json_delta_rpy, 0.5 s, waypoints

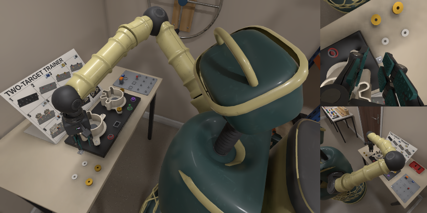R 520 122 122, 0 0 -100, 50 86 0, 30. Base. Camera 101 324 737, 31 -64 -70, -85 -51 9

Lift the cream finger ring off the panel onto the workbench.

{"arm": {"position": {"x": 52.8, "y": -127.9, "z": 17.4}, "rotation": {"roll": -0.2, "pitch": -0.2, "yaw": 12.7}}, "base": {"forward": 0.1, "left": 0.1, "turn_left": 0.0}}
